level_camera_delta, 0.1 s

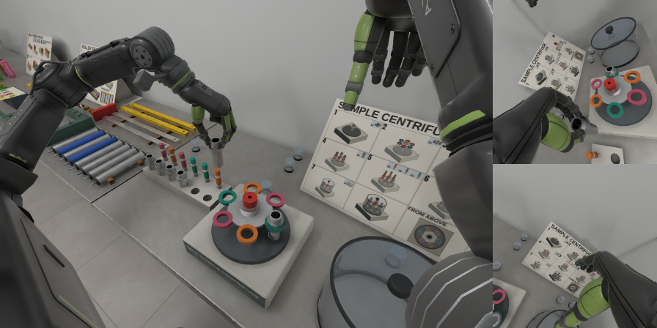R 169 128 329, 0 100 0, 67 0 74, 96, tips 15 -12 123, 21 106 124, 4 106 125, -13 107 122, -28 104 102. L -80 299 466, 0 100 0, -100 0 9, 17, tips 15 -29 124, 24 -62 125, 6 -60 125, -10 -42 56, -22 -42 51. Base. Camera 550, -2 62 78, 100 3 0

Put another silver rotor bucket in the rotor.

R500500500 L544499471500500498485t502480494i499509497m500509496r500500500l501500500 B500500500
